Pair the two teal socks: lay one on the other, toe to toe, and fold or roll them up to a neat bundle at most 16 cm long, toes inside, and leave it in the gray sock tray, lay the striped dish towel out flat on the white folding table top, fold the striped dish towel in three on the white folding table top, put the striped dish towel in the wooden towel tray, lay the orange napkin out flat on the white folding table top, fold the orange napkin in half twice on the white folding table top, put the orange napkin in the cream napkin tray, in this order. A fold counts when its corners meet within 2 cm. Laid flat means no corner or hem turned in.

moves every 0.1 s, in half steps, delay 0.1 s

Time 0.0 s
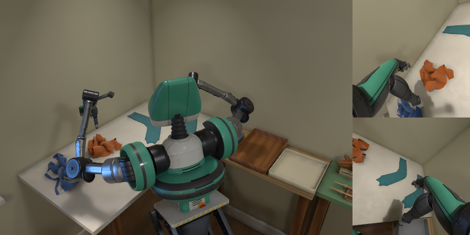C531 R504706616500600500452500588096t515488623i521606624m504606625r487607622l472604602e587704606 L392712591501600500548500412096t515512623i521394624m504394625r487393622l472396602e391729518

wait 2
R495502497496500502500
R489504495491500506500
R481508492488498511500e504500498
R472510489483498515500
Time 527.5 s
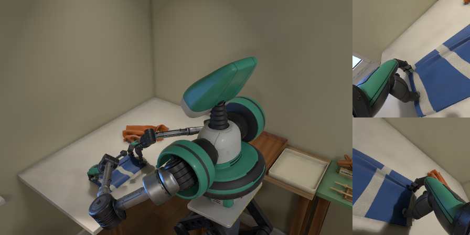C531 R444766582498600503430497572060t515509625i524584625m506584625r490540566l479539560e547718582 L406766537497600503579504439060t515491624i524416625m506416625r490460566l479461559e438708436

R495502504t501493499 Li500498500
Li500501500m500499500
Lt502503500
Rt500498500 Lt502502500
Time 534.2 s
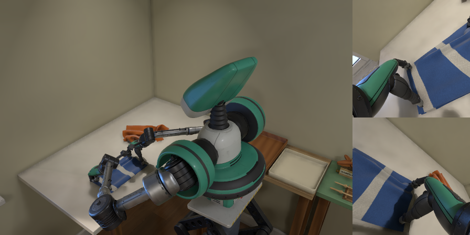C531 R444767582500600501428499569096t515491624i524603625m506601625r490540566l478540560e546718582 L408766535500600501579501438095t515509624i524402626m507397625r490460565l479461559e438708435

Lt500489502i500505500m500505500r500500497l501500497
Lt500496501i500501500m499500500r500500497l500500497
Lt501500500i500499499m500498500
Lt501500500r500500498l500500498
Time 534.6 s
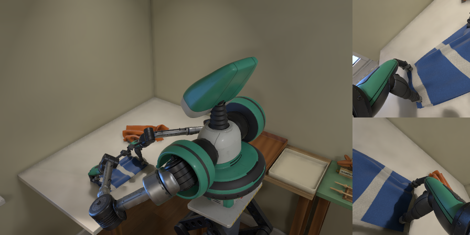C531 R444767582500600501428499569096t515491624i524603625m507604625r490540566l478540560e546718582 L408766535500600501579500439082t515501626i523407626m506402626r490460561l479461555e438708435

R498504503t500496499i500503499m499505500 L497506501t501501500i500498500m500499500l500499500
R496504507 L496506502t500504499i500494500m500496500r500500502l500500502
R496504507t500496498 L496506502t500507498i500493499m500494499r500500504l500500503
Lt500507498i500492498m500494499
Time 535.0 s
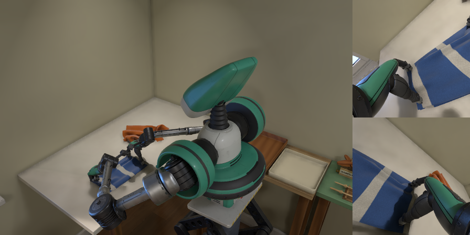C531 R443767583500600501428499569096t515488623i524605624m506607625r490540566l478540560e546718582 L407766535500600501579500439088t515504625i523402626m506400626r490460561l479461555e438708436

Rm500502500 Lt500507498m500495499l500500502
R500502500t499500500 L500504500t501505499r500500502l500500502
Rm501501500 Lt501504499i500499500m500498500
Lr500500502l500500502
Rm501500500
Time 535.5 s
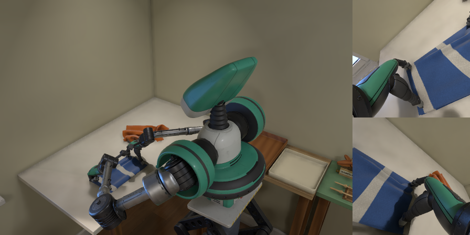C531 R443767583499600501428499569096t515486622i524606624m506609625r490540566l478540560e546718582 L407767536500600501579500438096t515512623i523395624m506395625r490460565l479461559e438708436

Rt500501501m500499500
R500494500 L500496500t501501500
R499484502m500499500 L500484500
R497470505t500501500m500499500 L496470502499500502500t501500500
R495458504498498499500m500499500 L495460504t500498500m500501500
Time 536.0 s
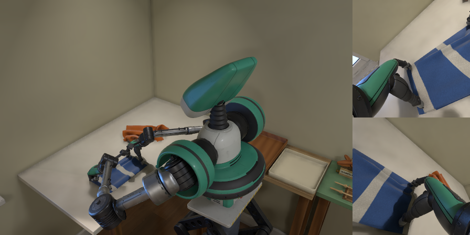C531 R443766583500600501428499569096t515487623i524606624m506608625r490540566l478540560e546718582 L407765536500600501579500439096t516513623i523396625m506394625r490460566l478461560e438708436

R491454506498496499500m500499500 L491454506500504500500
R486454510498494499500 L485452509500506500500t499499500
R484458514500494500500 L481458511500506500500
R482462517500494500500 L481464511498506499500
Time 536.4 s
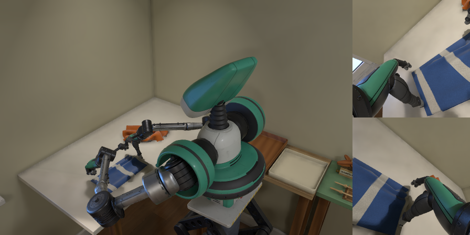C531 R441756584500600500426500567096t515488622i524606624m506607625r490540566l478540560e544715584 L405756537499600500577501437096t516511623i523396625m506395625r490460566l478461560e436705436

R483470515500494500500 L483472511
R485478512500496500500 L486478510500504500500
R493488507 L491486506
hold
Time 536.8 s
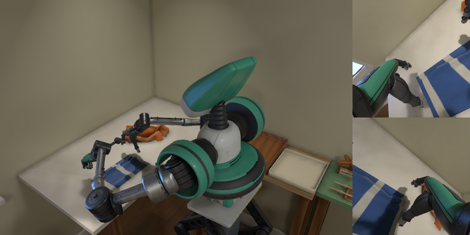C531 R437750588500600500423500564096t515488623i524606624m506607625r490540566l478540560e541711585 L401749539500600500575500434096t515511623i523396625m506395625r490460566l478461560e435702439

hold
R500500500
hold
hold
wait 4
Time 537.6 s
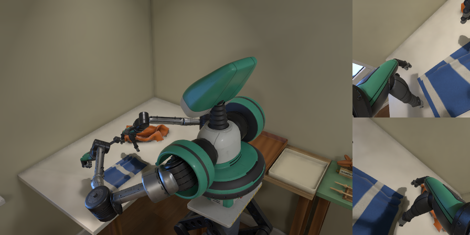C531 R437749588500600500423500564096t515488623i524606624m506607625r490540566l478540560e540711585 L400749540500600500575500434096t515511623i523396625m506395625r490460566l478461560e435702439

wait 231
R505504492t500506502i500494501m500497500 L507506493t500492501i500505500m500503500
R511512483t500509502i500491501m500491500 L515512488t500490501i500507500m500509500
R515518477m500488500 L524520485501498498500t500491501i500507500m500511500
R516524472500502500500i500494500m500495500 L527524484i500505500m500506500
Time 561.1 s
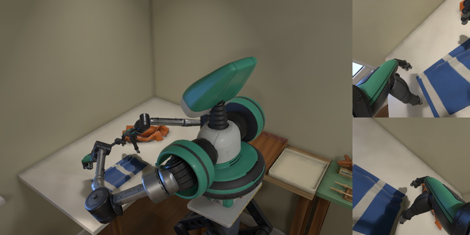C531 R439752585500600500423500564088t515495624i524597625m506599625r490540566l478540560e542713584 L403752537500600500575500434084t515502624i523403625m506403625r490460566l478461560e436703437

R515528474m500495500e508510498 L524528485500498500500t500496501i500503501m500501501
R511530479498502499500 L519530486500498500500t500499500m500501500e504504486
R509530487498502499500t500497499i500499500m500499500 L514532490500496500500
R505532492500502500500t500503500i500496500m500496500r500500498l501500498 L510530495
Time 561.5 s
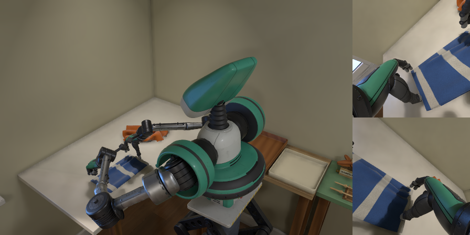C531 R441757581501600500424501565082t515498625i524594625m506594625r490540566l478540560e544715584 L407757535500600500576500435079t515500625i523405626m506405625r490460566l478461560e436704434

R502532497t500502499i501500500m500499500r500500499l500499500 L507532497
R501528498t500504500i500499500m500498500 L503528499
R500522500t500509501i500497501m500496500r500501498l500500498 L501524498
R500518500t500501500i500501500m500501500r500500501l501500500 L500518500
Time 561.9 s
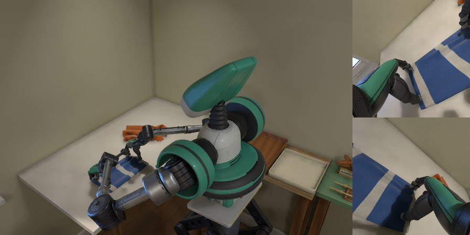C531 R442764580501600500425501566078t515500625i524592625m506592625r490540565l478539560e544717582 L408764534500600500577500436079t515500624i523406626m506406625r490460566l478461560e438707434

Rt500499500 L500508500
R501502498t500496499l500500501
hold
hold
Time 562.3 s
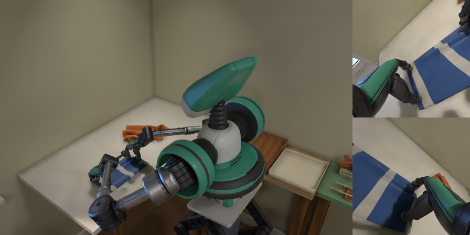C531 R442765580500600500425501566078t515500625i524593625m506593625r490540566l479539559e545718582 L408765534500600500577500436079t515500624i523406626m506406625r490460566l478461560e438707434

L500500500
R500502500 L500502500
R500504500 L500506500
R500506500 L500506500
R500506500 L501508498
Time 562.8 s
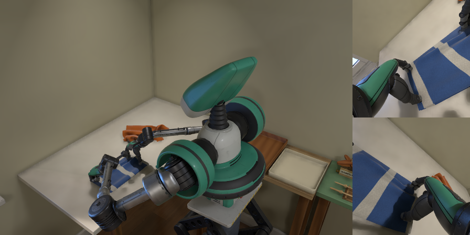C531 R442766580500600500425500566079t515500624i524593625m506593625r490540566l479539559e545718581 L408766534500600500577500436079t515500624i523406626m506406625r490460566l478461560e438708434

R500508500m500501500
R500508500 L501506498499500497500i501501499
L500508500
R502508501m501501501 Lm500501501
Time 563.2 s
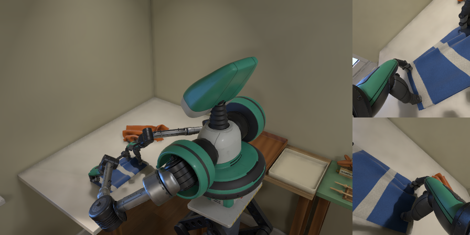C531 R442767580500600500425500566079t515500624i524593625m506593625r490540566l479539559e545718581 L408766534500600501577500436079t515500624i524406625m506406625r490460566l478461560e438708434

hold
hold
R500508500
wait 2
R501508503497504498500t500496500i500504500m501506501 L500510500t500503501i499496501m501497501
R498508506497510498500 L497510501498498499500m501496501
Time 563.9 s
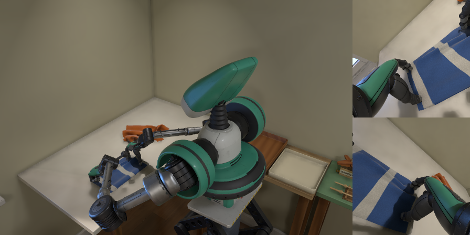C531 R442767580500600501425499566079t515500624i524594625m506593625r490540566l479539559e545718581 L408766534500600501577501436079t515501624i524406625m506406625r490460566l478461560e438708434

R500508507499510497500t500496500m500507501 L496508502498496499500t500503500
R500508507m499507501 Lt500503500m500495501
Rt500499500 L497510501t500503499
Rt500501500m499505500 Lm499494500
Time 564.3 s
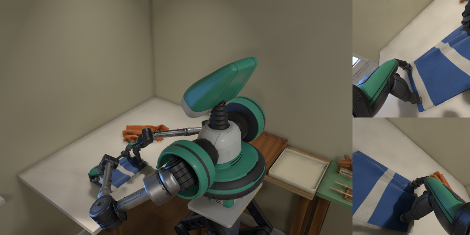C531 R442766580500600501428499570087t515495624i524597625m507597626r490540566l479539559e544718580 L408766535500600501578501437084t514503625i523403626m507406626r490460566l478461560e439708435

Lt501499500m499500500
Rm498504500 Lt501494501i500503500m499504499r500499498l500500498
Lt501491502i500504501m500505500r500500497l501500497
Lt501493501
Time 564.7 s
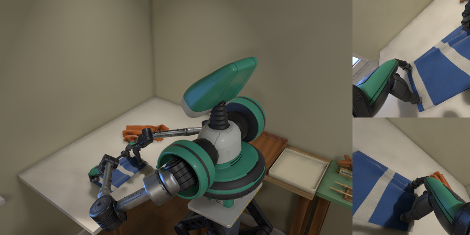C531 R442766581500600501428499570087t515496624i524597625m507599625r490540566l479539559e544718580 L408766535500600501578501437080t515501625i523404626m507408625r490460565l479461558e439708435

Lt500497500i500501500m500502500r500500497l501499497
Lt500500499r500500497
R501508506497504498500t500496500i500503500m498506500 L498510499i500499499m499500500l500500498
R500508507497508498500t500495500m498507500 L496510500498498499500t500502500i500498500m499498501r500500501l500501501
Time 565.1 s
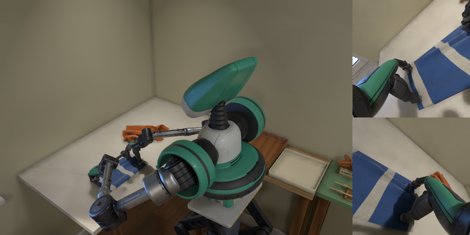C531 R442766581500600500429500570088t515496624i524598625m506599625r490540566l479539559e544718580 L408766535500600501578501437079t515500625i524405626m507408625r490460561l479460555e438708435

R501508510499510497500 L494508501t500505500i500496500m499494501r500500503l500501502
Rt500498499 L496508500498498499500t500506500i500496500m499492501r500500504l500501503
R500508504t500499500 Li500497499m499491500
Rm499502500 Lt500504499i500498499m499492500l500500502
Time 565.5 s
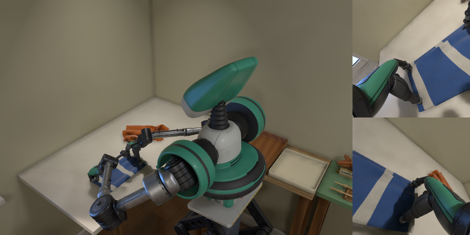C531 R442767581500600501431499573096t515491624i524601625m506603625r490540566l479539559e543718580 L407766535500600501578501438087t515505625i524401626m507405625r490460565l479461558e438708435

Lm499492500r500500501
Rt501501500m499501500 Lm499493500
Lt500503499i500499500m499493500l500500501
R500508504497502498500t501497499i499504499m499505499 L497508501t500506499i500497500m499490500
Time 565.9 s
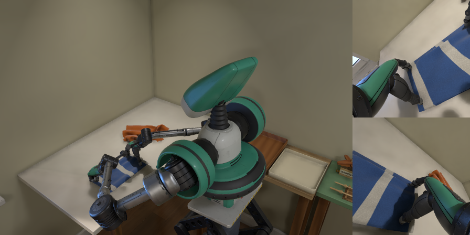C531 R441767581500600501431499573095t515492624i524601625m506603625r490540566l479539559e543718580 L407766535500600501578501438091t515506624i524400625m506401625r490460566l479461559e438708435

R499508509497506498500i499505499m500505500 L494508501498498499500t500507498i500497500m499490499
R500508512498510499500t500497499 L493508503498496499500
Lm500494500
Rt499500500i500499500 L496508500
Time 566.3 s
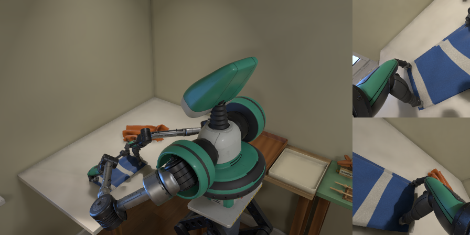C531 R441767583499600500434499575096t515489623i523606624m507606625r490540566l479539559e542719580 L407767535500600501579501439096t515512623i524396625m506393624r490460566l479461560e439708436

Rt500501501 Lt501500500i500501501m500498501
Ri501499501 Lt500498501m499500500
Lt500497501i499503501m499501500
Rm498500500 Lt500497501m499502500
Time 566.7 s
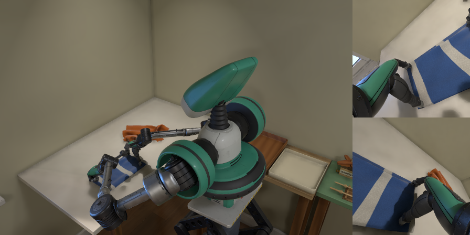C531 R441767583499600500434499576096t515489623i524605624m507606625r490540566l479539559e542719579 L406766535499600501579501439096t515512623i524396625m507392625r490460566l479461560e439709436

Lt500497501
Rm498500501 Lm499503501
R502508504498502496500 L498506499498500496500t501497501
R502506504493502493500m498499501 L498504499494498491500t501499500m499502501
R501504506489500491500 L496502500490498489500t500493502i500504501m500506501l500500499
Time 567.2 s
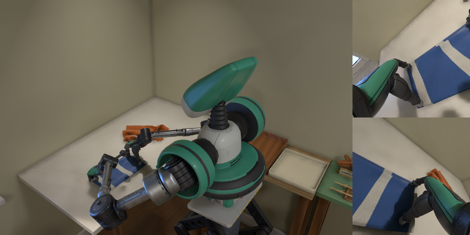C531 R441767583500600500435500576096t515490624i524604625m507606625r490540566l479539559e542718579 L406766536501600501579500439096t515509624i524397625m506393625r490460566l479461560e438708437

R500502507487500487500m498498501 L496500500489500488500t500489503i500507502m500509501r500500497l501500497
R501502506489502488500 L498502499489500488500t500501500i500499500m500503500r499500500l501500500
R501506503491502492500m498498501 Li500495499m499501500r500500501l500500501
R503508502 L499506497496498495500i500494498
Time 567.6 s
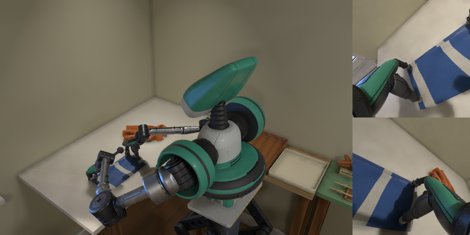C531 R441765583505600494434508575096t515490624i524604625m507606625r490540566l479539559e540717579 L406765536507600496579492439088t515502626i524401626m507398625r490460564l479461558e438707439

Rm498498501 Lm499500500
Rm498497501 Li500496499
Lt500501500
Li500501501
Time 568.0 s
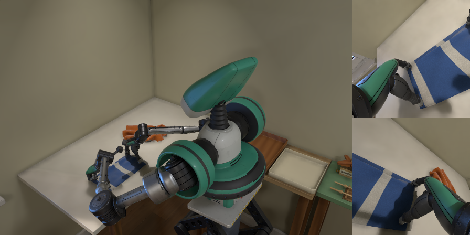C531 R441765583506600493434509575096t515490624i524604625m506606625r490540566l479539559e539717579 L406765536508600495579491439096t515509624i524394624m507397625r490460566l479461559e437707440

R503506502m498496501 L499504497
R503496502 L501494498m499501501
R503484502 L500480500i500501500
R501468503500498500500 L497466501500502500500m499501501
R498458503503492502500m501501499 L496460502502504501500
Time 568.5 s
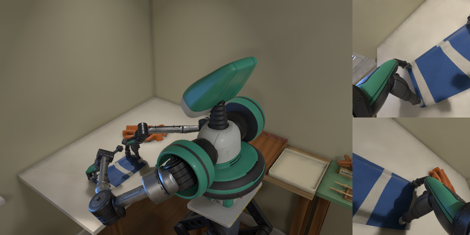C531 R441763583507599492435511575096t515490624i524604625m504602626r490540566l479539559e540716580 L406762536509599494579490439096t515509624i524397625m506397625r490460566l479461559e437706439

R495460508505488503500m502502499 L489458510502506504500m500499500
R487464516504486505500 L482462517504506505500
R481470521504486505500 L477470521504506505500
R481476521503488502500 L476476523504506505500
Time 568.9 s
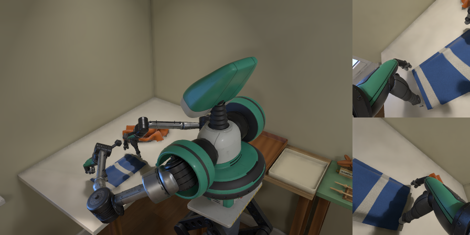C531 R439755586505600496428506569096t515490624i524604625m506604625r490540566l479539559e539713583 L403754538505600496577493436096t515509624i524397625m506397626r490460566l479461559e436704441

R485482519503492502500 L479482517502504504500m501500500
R490488512502494504500 L485488512502504504500
R496494507
L499498502
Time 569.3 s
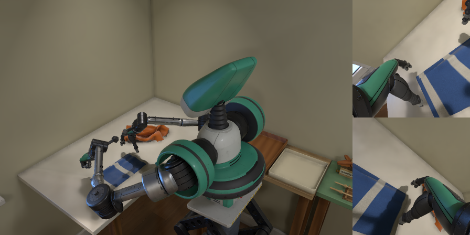C531 R436751589503600498424504565096t515490624i524604625m506604625r490540566l479539559e539712583 L399751541503600498575496433096t515509624i524397625m506397626r490460566l479461559e435703443

R500500500
hold
L502502497t500495501i500506501m500503500
L512504493500498500500t500494501i500507501m500504500
L519508489502498501500t500494500i500506500
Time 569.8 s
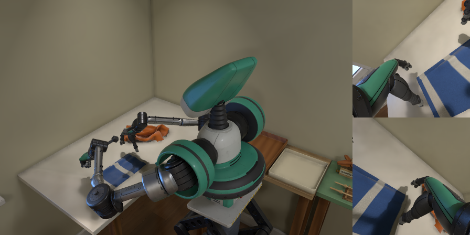C531 R436751589503600498424503565096t515490624i524604625m506604625r490540566l479539559e539712583 L399751541502600498574497433096t515509624i524398625m507397626r490460566l479461559e435703443

L526516486503498502500t499496500i500504500m500504500
L530522484503496502500t499497500m500504500
L527526484503496502500m500504500e504506479
L522528488502496501500t500498500i500501500m500501500
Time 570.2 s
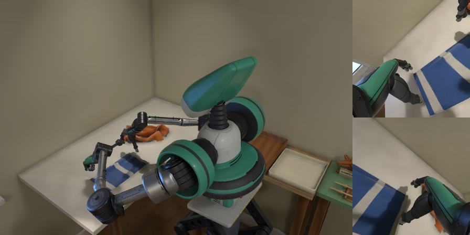C531 R436751589503600498424503565096t515490624i524604625m506604625r490540566l479539559e539712583 L404754539501600500576499435083t515502625i524405625m507402626r490460566l479461559e436705438

L513528492501496503500t500501500i500499500
L509528494501496503500t500499500i500501500m500501500
L507528497502498501500t500492501i500504501m500505500r500499498l500499499
L503526499t501485501i500508501m500508500r500500497l501500497
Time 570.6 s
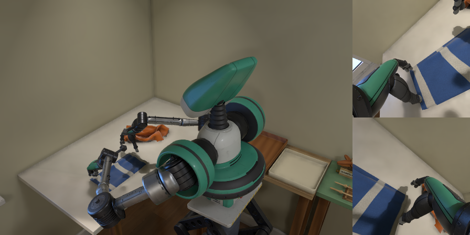C531 R436751589503600498424503565096t515490624i524604625m506604625r490540566l479539559e539712583 L407760537499600501578501437081t515501625i524405626m507404626r490460566l479461559e438707436

L500522500t500502500i500499500m500500499r500500499l501500500
L499514502t500507499i500496499m500497500r500500502l500500501
L500506500m500496500l500500502
hold
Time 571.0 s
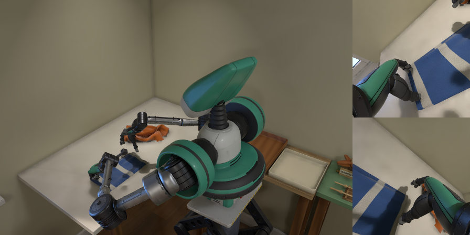C531 R436751589503600498424503565096t515490624i524604625m506604625r490540566l479539559e539712583 L407765537499600502578502437075t515497625i524408626m507407625r491460565l479461559e438708436

hold
L500500500
L500504500
L500508500
L500510500
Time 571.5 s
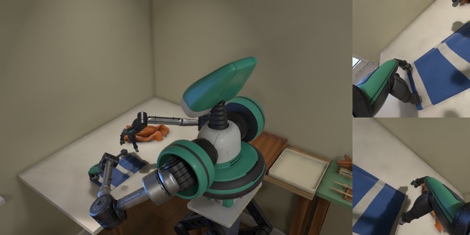C531 R436751589503600498424503565096t515490624i524604625m506604625r490540566l479539559e539712583 L407765537499600502578502437080t515501625i524406625m507406625r490460566l479461560e439709436

L500512500
L501514498
hold
hold
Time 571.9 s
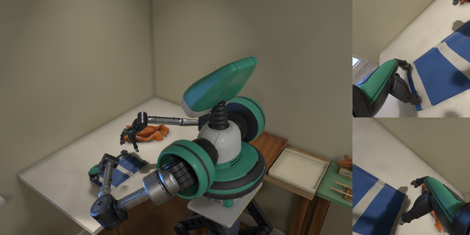C531 R436751589502600498424503565096t515490624i524604625m506604625r490540566l479539559e539712583 L407766537499600502578502437080t515501624i524406625m506406625r490460566l479461560e439709436

Lt501499500
L501514498m500499500
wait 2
Lt501502500i500496500m500495501
L497514501500498500500m500494501
R499500502 L494514501t501503501i500496500m500494501
Li500498500m500494501
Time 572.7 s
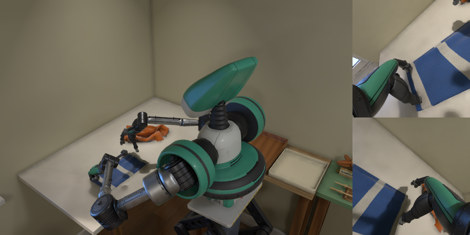C531 R436751589502600498424503565096t515490624i524604625m506604625r490540566l479539559e539712583 L407766537499600502578502438084t514503624i524403625m506405625r490460566l479461560e439709437

L498514499t502502500i500499500m500493500
Li500501500
Lt501501500m500498500
Lt501495501i500504501m500503500r500500498l500500499
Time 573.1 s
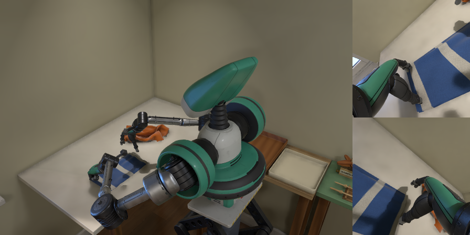C531 R436751589502600498424503565096t515490624i524604625m506604625r490540566l479539559e539712583 L407766537499600502578502438086t515504625i524401625m507404625r490460566l479461560e439709437

Lm500503500r500500497l500500497
Ll501500498
L497514501500498500500t500498500i500499500m500499500r500500499l500500499
L494514501500496500500t500502500i500496499m500495500r500500502l500500502
Lt501503500i500495499m500493500
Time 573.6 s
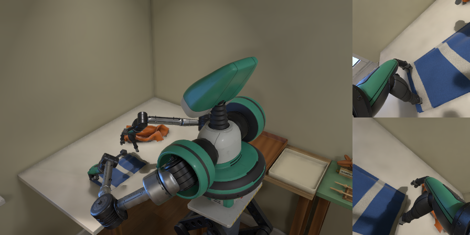C531 R436751589502600498424503565096t515490624i524604625m506604625r490540566l479539559e539712583 L406766538499600502579502439085t514505624i524404626m507406625r491460564l479461557e439709438

Li500495499m499491500
Lt502502500m499490501
Lm499494500
Lt502502500
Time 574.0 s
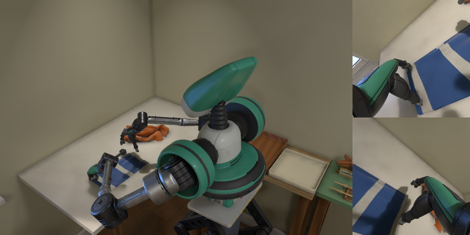C531 R436751590503600498424503565096t515490624i524604625m506604625r490540566l479539559e539712583 L406766538499600502579502439093t514507624i524399625m506399625r491460566l479461559e439709438

hold
hold
Lm500502500
Lm501503500
Lt502502499i500498500m501500500
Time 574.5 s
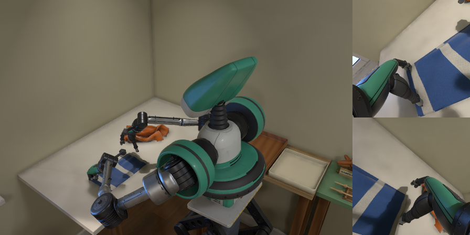C531 R436751589503600498424503565096t515490624i524604625m506604625r490540566l479539559e539712583 L406767538500600502579501439096t515509624i524398625m506396625r491460566l479461559e439709438

L499512497t502503499i500497500m500498500
L497512501502498501500t502503499
L497512501
Lt502501500
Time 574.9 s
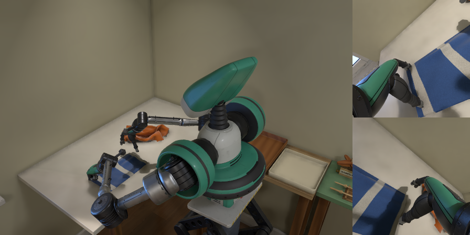C531 R436751589503600498424503565096t515490624i524604625m506604625r490540566l479539559e539712583 L405767538500600502580502440096t515512623i524397625m506397625r491460566l479461559e439710439

L501512498499500502500m500498500
hold
Lm500497500
Lt502499500
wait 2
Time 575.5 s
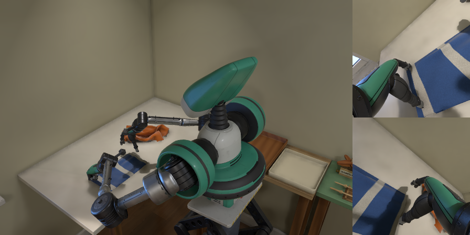C531 R436751589503600498424503565096t515490624i524604625m506604625r490540566l479539559e539712583 L405767538499600501580501440096t515512623i524397625m506396625r491460566l479461559e439710439

hold
Lt502498501
Lm500497501
Lt502497501
hold
Lm500498500
Lt502496500
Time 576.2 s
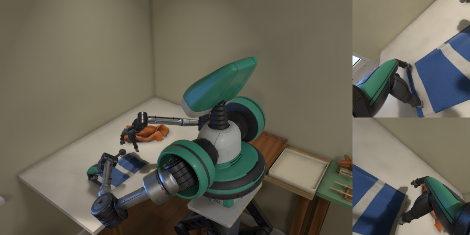C531 R436751589502600498424503565096t515490624i524604625m506604625r490540566l479539559e539712583 L405767538499600502580502440096t515512623i524397625m506395626r491460566l479461559e439710439

hold
L498512499498500496500t503495501
L497508501494500491500m500499499
L497506501490498489500m500500499
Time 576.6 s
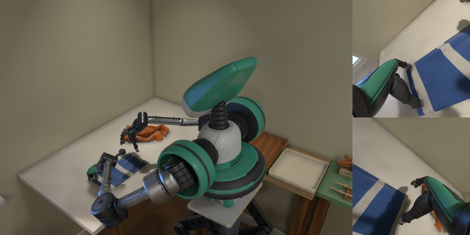C531 R436751589502600498424503565096t515490624i524604625m506604625r490540566l479539559e539712583 L405767538500600501580500440096t516509623i524397625m506394625r491460566l479461559e439709439

L497504501488498485500
L498504499490500486500t498502500
L499506497t498504500i500498499m500501501
Li500497499
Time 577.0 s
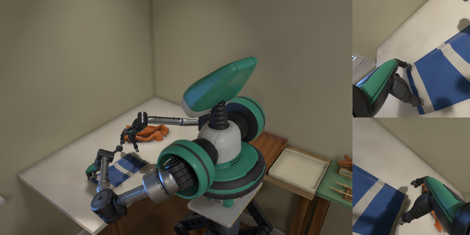C531 R436751589503600498424503565096t515490624i524604625m506604625r490540566l479539559e539712583 L405766538507600495580491440096t517508624i524397625m506394624r491460566l479461559e438708442

Lm500501502
Lt499500500i500496499
Lm500502501
Li500501500m500502501
